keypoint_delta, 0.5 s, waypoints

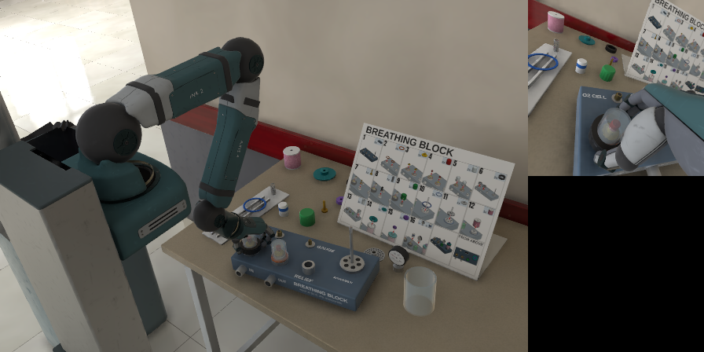R -143 923 1093, -13 96 25, 90 1 43, 52, tips 14 13 124, 21 80 125, 4 79 125. Base. Camera 996, -6 54 84, 99 12 0

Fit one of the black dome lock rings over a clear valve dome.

R500502495492498509508498509t501495500i500504500m500505500
